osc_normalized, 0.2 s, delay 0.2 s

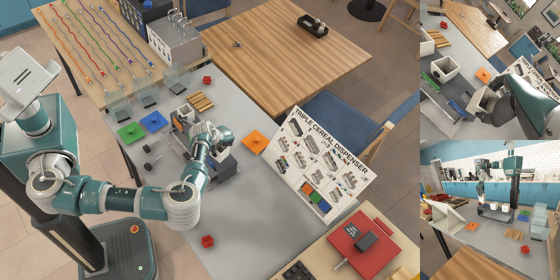R 591 42 240, 1 -1 -100, 85 53 0, 52, tips 16 13 124, 24 81 126, 6 81 126, -10 43 56, -22 41 51. Base. Camera 351 -659 1320, 16 56 -82, 96 -27 0

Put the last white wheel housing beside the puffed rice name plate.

[0.003, 0.040, -0.076, 0.005, 0.010, -0.049, 0.23, 0.000, 0.001, 0.000, 0.000, 0.000, 0.000, 0.000, 0.000, 0.000, 0.000, 0.000, 0.000, 0.000, 0.000, 0.000, 0.000, 0.000, 0.000]
